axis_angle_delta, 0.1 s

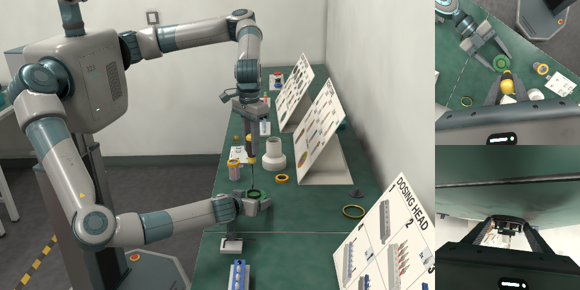R 601 47 18, 8 90 -44, -100 9 0, 91. L 591 82 192, 0 0 -100, -82 57 0, 29. Base. Camera 963 -1026 780, -37 82 -44, 93 37 -9

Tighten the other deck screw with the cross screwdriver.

right position: 0.0 0.0 -0.1; rotation: -0.90 0.40 0.17 0.3; gripper: 8.1
left position: -0.2 0.1 -0.1; rotation: 0.00 0.00 1.00 37.5; gripper: 0.0
base: 0.0 0.0 0.0
